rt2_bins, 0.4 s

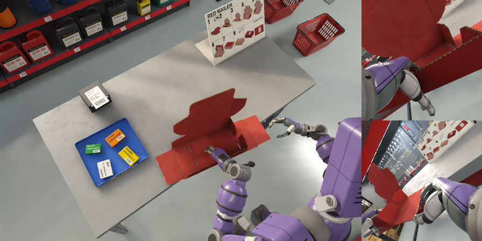R 381 -288 19, 18 97 -17, 98 -19 0, 52, tips 15 13 124, 21 80 125, 4 80 125, -12 81 122. L 433 59 10, 11 0 -99, -99 5 -11, 96, tips 15 13 123, 21 -106 124, 4 -106 125, -13 -107 122. Base. Camera 266 486 1235, 32 -29 -90, -58 -81 6

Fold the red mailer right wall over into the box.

0 130 139 101 143 124 129 116 128 128 128 128 128 128 128 128 128 128 128 128 128 128 128 128 128 128 20 128 128 128 128 128 128 128 128 128 128 128 128 128 128 128
